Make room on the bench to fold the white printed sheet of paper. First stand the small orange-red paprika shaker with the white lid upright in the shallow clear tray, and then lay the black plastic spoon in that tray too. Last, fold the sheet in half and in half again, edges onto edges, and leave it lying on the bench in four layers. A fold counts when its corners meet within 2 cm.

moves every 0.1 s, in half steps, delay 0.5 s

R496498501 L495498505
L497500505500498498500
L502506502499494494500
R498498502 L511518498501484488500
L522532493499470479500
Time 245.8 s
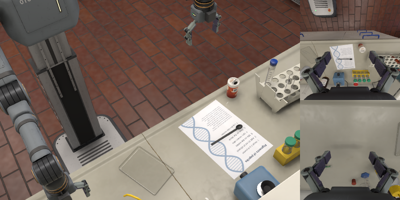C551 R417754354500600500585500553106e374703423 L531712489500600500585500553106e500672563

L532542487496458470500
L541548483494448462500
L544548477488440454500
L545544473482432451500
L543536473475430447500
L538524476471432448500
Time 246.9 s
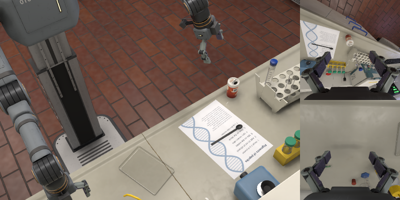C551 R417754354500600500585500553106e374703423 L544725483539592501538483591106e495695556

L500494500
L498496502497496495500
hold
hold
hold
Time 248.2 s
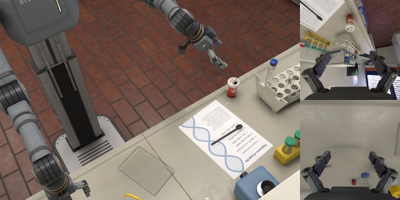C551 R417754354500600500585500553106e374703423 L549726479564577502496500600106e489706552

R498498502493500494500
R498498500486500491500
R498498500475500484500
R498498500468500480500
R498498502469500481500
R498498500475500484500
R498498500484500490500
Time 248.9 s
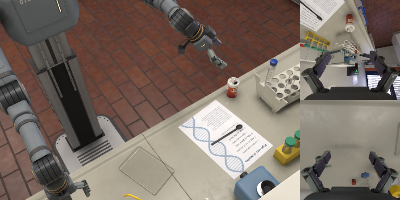C551 R418754354501600498585500553106e373706424 L549726479564577502496500600106e489706553

hold
hold
hold
hold
hold
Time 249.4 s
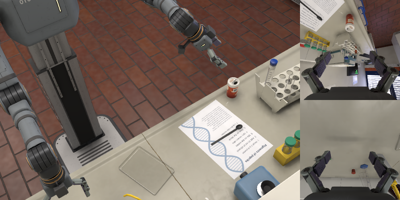C551 R418754354512597480585500553106e368716432 L549726479564577502496500600106e489706553

hold
hold
R494496501
hold
hold
R495498503
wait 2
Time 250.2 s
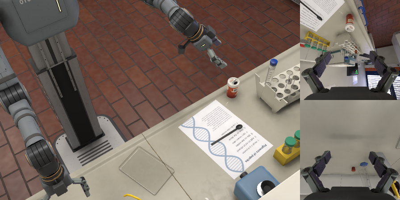C551 R418754354514596477585500553106e367718434 L549726479564577502496500600106e489706553

hold
L497500503
L497504503
R498496502e503508495 L497510503e497518493
Re504514493 L496516501e498528491
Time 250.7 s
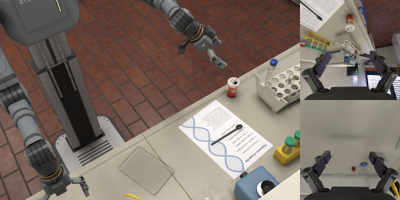C551 R417754354514596477585500553106e367718434 L549726479564577502496500600106e489706553

Re504522491 L496524501e498536491
Re505524489 L498528502e497540493
Re507528489 L498536502e499544494
Re507532487 L497540503e499550494
Re507534485 L497544503e499554494
Re508536483 L497548503e497558493
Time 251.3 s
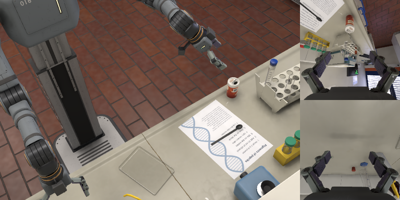C551 R417754354514596477585500553106e367719434 L549728479564577502496500600106e489708553

Re510536484 L498550502e497560493
Re510536484 L498552502e497560493
Re510534482 L498552502e497560493
Re510534482 L496550501e497558493
Re510532482 L496548501e497556493
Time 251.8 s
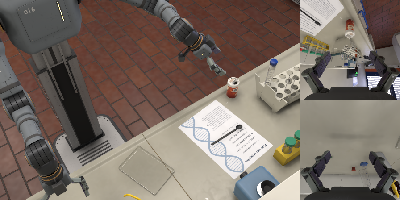C551 R417754354514596477585500553106e368726432 L549737479564577502496500600106e489716553

Re508528483 L496544501e497552493
R498498500e507524485 L497540503e499548494
Re507520487 L497534503e499542496
Re507518489 L497528503e499536496
R498500502 L498520502e497530493
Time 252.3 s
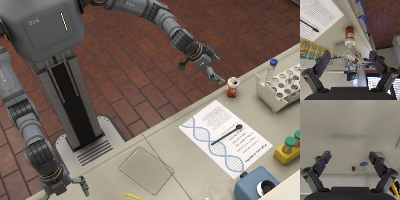C551 R417754354514596477585500553106e370735429 L549750479564577502496500600106e489730552

L498514502e497522493
hold
hold
hold
L503506503500500500462
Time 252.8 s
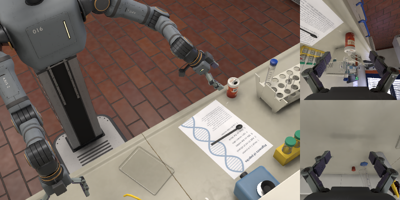C551 R417754354514596477585500553106e371739427 L549757479564577502496500600106e489736553

L514516503
L530534503
L542550503
L553560502
L555562502
L547554502
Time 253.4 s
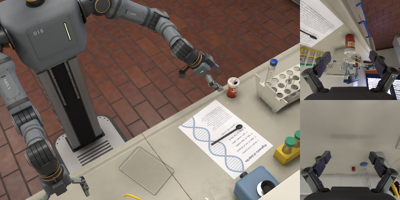C551 R417754354514596477585500553106e372741426 L549759479564577502496500600106e489738553

L534544504
L522528503
R496498501 L512516503
L506506501
hold
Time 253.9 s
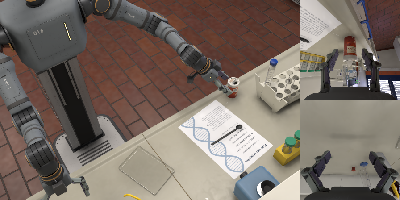C551 R417754354514596477585500553106e372741426 L559770480564577503496500600068e486743549

hold
L498498502500500500468
hold
hold
hold
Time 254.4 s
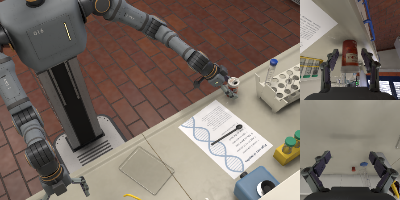C551 R417754354514596477585500553106e372741426 L564776480564577502496500600068e485744548

hold
hold
hold
hold
L496488501500500498493
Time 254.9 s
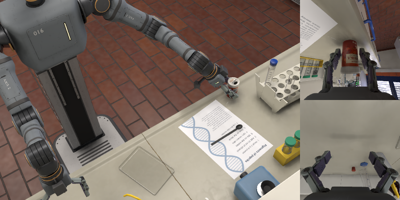C551 R417754354514596477585500553106e372741426 L564776480564577502496500600050e485744548

L496478499
L489464493500506500500
L477456483500514500500
L455454463500530500500
L435462444500544500500
L411472422500560500500
L396482409500572500500
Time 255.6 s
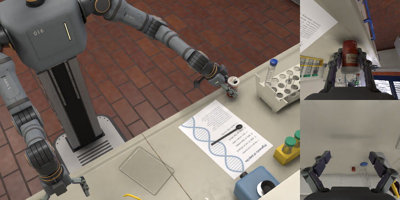C551 R417754354514596477585500553106e372741426 L564774480564577502497500600041e486743548

L385488400500580500500
L382492397500582502500
L380494397500582502500
L378492397498582502500
L378492397498582502500
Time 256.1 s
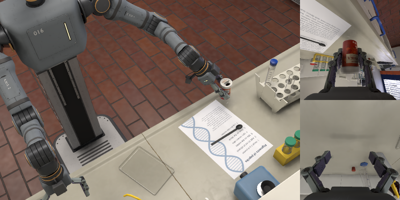C551 R417754354514596477585500553106e372741426 L550767467562576482529499596041e486743551

L380490397498582500500
L383492402498580500500
L384492404500578500500
L384492404500578502500
L381490401500580502500
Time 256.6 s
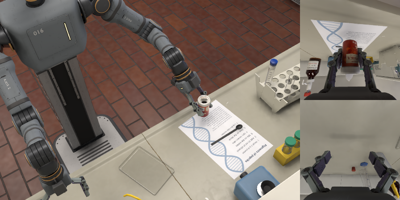C551 R417754354514596477585500553106e372741426 L528766448544577453573499568041e480749548

L379490401498582502500
L377490400498582500500
L378490403498582500500
L380492405500580500500
L390500414500570500500
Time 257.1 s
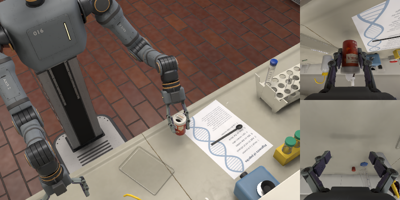C551 R417754354514596477585500553106e372741426 L505765427512577437598500518041e469758531

L404512425500558500500
L428524445500540500500
L449534464500526500500
L469532481
L484524490
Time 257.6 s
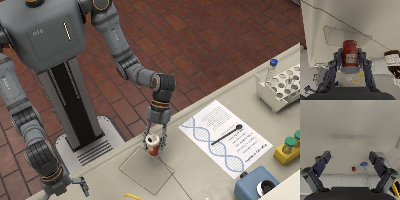C551 R417754354514596477585500553106e372741426 L480764406474577441592500460041e457758504

L495514497
L498506500
hold
hold
hold
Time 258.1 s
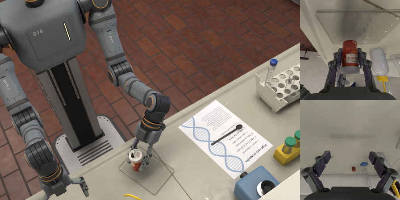C551 R417754353514596477585500553106e372741426 L467769396460577450579500438041e450753491

hold
hold
L502498502
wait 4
L499502504
L499506504
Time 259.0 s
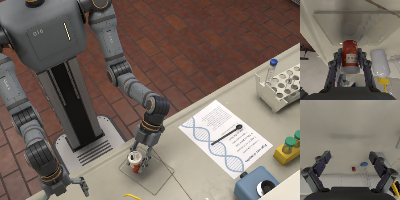C551 R417754353514596477585500553106e372741426 L466771395461577450579500439041e449753491

L500510502
L500512502
L500512502
L500512502
L500512502
L500512502
L499512504
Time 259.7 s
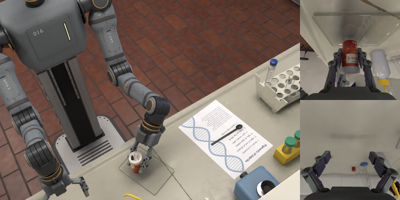C551 R417754353514596477585500553106e372741426 L467772396461577450579500438041e449753491

L499512504
L500498502
hold
L500498502
hold
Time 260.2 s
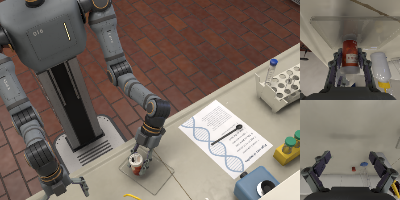C551 R417754353514596477585500553106e372741426 L467775395461577450579500439041e449754492

hold
hold
L497498503500500500523
hold
hold
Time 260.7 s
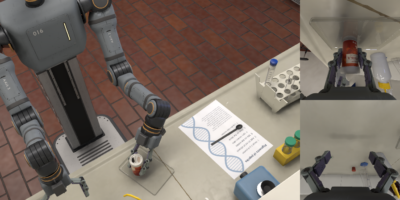C551 R417754353514596477585500553106e372741426 L467775395461577450579500439041e449754492

L500498502
hold
hold
L502496502
L505490507
L509480514
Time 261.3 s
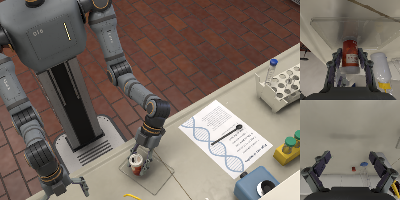C551 R417754353514596477585500553106e372741426 L467775396461577450579500439051e449754492

L517460526
L526444539
L535426545500496500500
L543422547500492502500
L552428541502478502500
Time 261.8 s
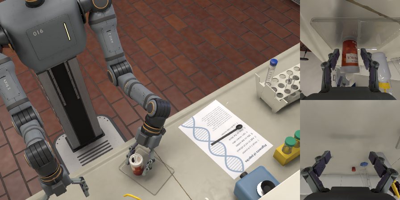C551 R417754353514596477585500553106e372741426 L467774396461577450579500439064e449754492

L561444536503464503500
L576468534507446506500
L587488534509434506469
L597502534509424506500
L599508535509422506500
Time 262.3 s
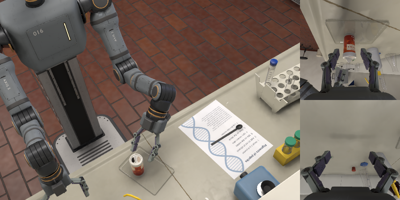C551 R417754354514596477585500553106e372741426 L474762404462577448581500441064e455754495

L601508535509420506500
L598508537509420506500
L596508536509422506500
L594508536509424504500
L594508536509424504500
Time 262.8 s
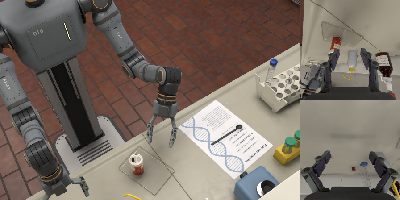C551 R417754354514596477585500553106e372741426 L491757411483579441598506480061e464754503

L596508536509422504500
L598508539509420506500
L598508539509420506500
L597508540511420507500
L598508539511420505500
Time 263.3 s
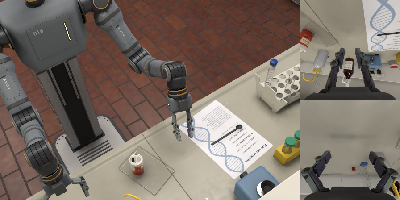C551 R417754354514596477585500553106e372741426 L512759418513583445593510536033e469754509

L598506539511418505500
L596508540511418505500
L596506540511420505500
L594506540509422504500
L588506536509426504500
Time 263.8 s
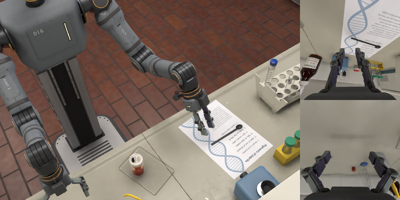C551 R417754354514596477585500553106e372741426 L533762426535587465557510581033e473750507

L576504534507434504500
L556502525507448504500
L535500518503466503500
L514498509502482500500
L503498507
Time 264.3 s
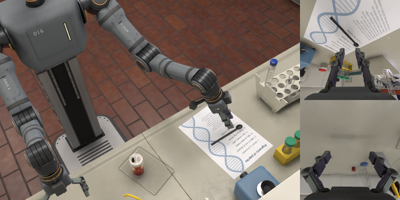C551 R417754354514596477585500553106e372741426 L554764434542590495502504600033e480740497

hold
L498498502500500500500
hold
hold
hold
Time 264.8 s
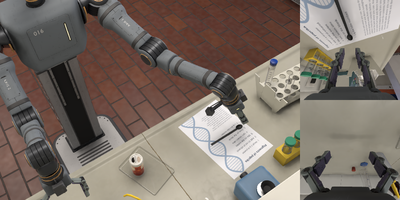C551 R417754354514596477585500553106e372741426 L565765438539591512472500596033e485725489

hold
hold
hold
L493496503
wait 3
L495514503500498500500
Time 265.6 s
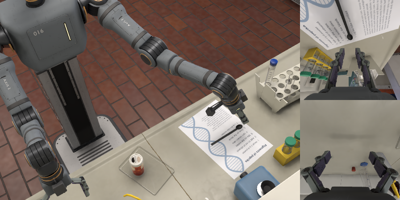C551 R417754354514596477585500553106e372741426 L565765438539591512471500596033e485724489

L493532503
L493556503
L493568503500498500500
L495562503
L495548503
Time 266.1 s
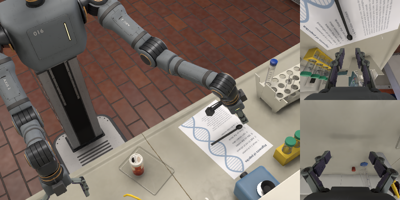C551 R417754354514596477585500553106e372741426 L564765438539591512471500596033e485724489

L497528503
L495516503
hold
hold
hold
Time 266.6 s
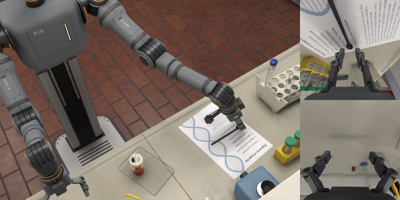C551 R417754354514596477585500553106e372741426 L564777438538591513470500595033e484726489

hold
L497498503500500500500
L497494503500500500490
L497494503500500500490
L497494503500500500490
L497494503500500500490
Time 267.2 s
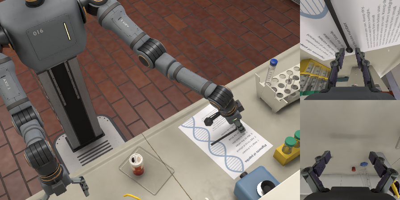C551 R417754354514596477585500553106e372741426 L564779438539591512470500595033e484726489

hold
L497494503500500500494
hold
hold
hold
L495490503
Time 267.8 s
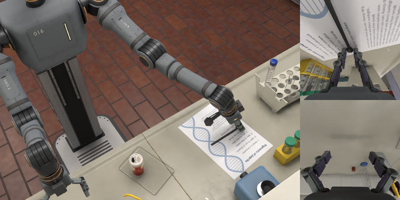C551 R417754354514596477585500553106e372741426 L564779438539591513470500595020e484726489

L493482503
L488470497498504500500
L476462490498510500500
L452460475496522499500
L424462456494534501500
L395472437490548500500
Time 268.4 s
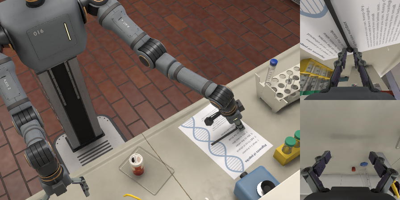C551 R417754354514596477585500553106e372741426 L564779438539591513470499595019e484726489

L374480424489560502500
L364486420487564501500
L365488418487566501500
L363488418487566501500
L359488415487568501500
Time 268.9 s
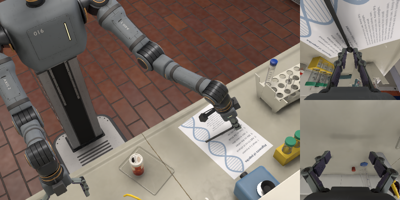C551 R417754354514596477585500553106e372741426 L558772434540591506480502598019e481733491

L356488412487570503500
L356488412487570503500
L361490415487568503500
L370494423487562501500
L387506436489554502500
